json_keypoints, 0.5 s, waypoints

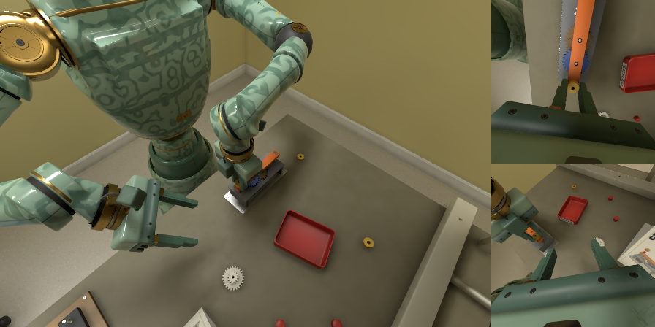R 495 -224 178, 48 56 -67, 77 -64 1, 66. L 467 -63 97, 2 1 -100, 100 -10 1, 21. Base. Camera 677 -265 588, -39 42 -82, 73 68 0
{"right": {"points": [437.1, -292.0, 258.7, 462.1, -196.7, 177.8, 527.9, -252.0, 178.6]}, "left": {"points": [465.4, -63.6, 216.7, 487.5, -64.6, 97.0, 447.1, -60.6, 96.4]}, "base": [0.0, 0.0, 0.000]}

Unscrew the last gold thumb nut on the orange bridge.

{"right": {"points": [436.7, -291.9, 258.8, 461.7, -196.6, 177.9, 527.5, -252.0, 178.8]}, "left": {"points": [466.2, -63.9, 218.2, 485.2, -60.0, 98.4, 450.3, -67.3, 98.0]}, "base": [0.0, -0.1, 0.000]}
